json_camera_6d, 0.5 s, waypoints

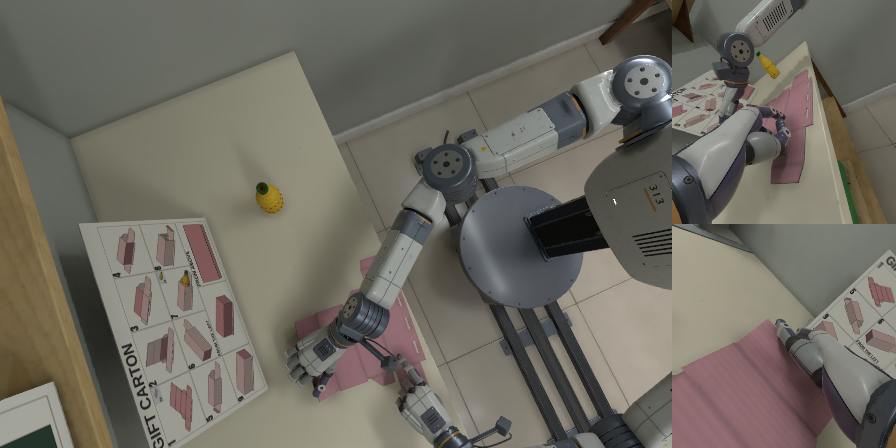R -44 304 947, -16 30 94, -75 59 -31, 0, tips 64 96 80, 23 80 105, 5 84 111, -13 78 106, -32 69 91. L 168 353 941, -21 -11 97, 58 79 21, 0, tips 32 -78 95, 29 -109 122, 5 -40 64, -10 -37 59, -22 -37 55. Camera 989, 0 -16 -99
{"right": {"position": [-0.044, 0.304, 0.947], "rotation": [0.646, 0.753, -0.126, -0.746, 0.588, -0.313], "gripper": 0.000, "thumb": [0.064, 0.096, 0.080], "index": [0.023, 0.080, 0.105], "middle": [0.005, 0.084, 0.111], "ring": [-0.013, 0.078, 0.106], "little": [-0.032, 0.069, 0.091]}, "left": {"position": [0.168, 0.353, 0.941], "rotation": [0.786, -0.609, 0.105, 0.580, 0.786, 0.214], "gripper": 0.000, "thumb": [0.032, -0.078, 0.095], "index": [0.029, -0.109, 0.122], "middle": [0.005, -0.040, 0.064], "ring": [-0.010, -0.037, 0.059], "little": [-0.022, -0.037, 0.055]}}

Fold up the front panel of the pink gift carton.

{"right": {"position": [-0.030, 0.302, 0.937], "rotation": [0.633, 0.764, -0.128, -0.757, 0.575, -0.311], "gripper": 0.000, "thumb": [0.064, 0.096, 0.080], "index": [0.023, 0.081, 0.105], "middle": [0.005, 0.084, 0.111], "ring": [-0.013, 0.078, 0.106], "little": [-0.032, 0.069, 0.091]}, "left": {"position": [0.184, 0.355, 0.968], "rotation": [0.796, -0.598, 0.094, 0.567, 0.791, 0.230], "gripper": 0.000, "thumb": [0.033, -0.078, 0.095], "index": [0.029, -0.110, 0.122], "middle": [0.005, -0.040, 0.064], "ring": [-0.009, -0.037, 0.059], "little": [-0.021, -0.037, 0.055]}}
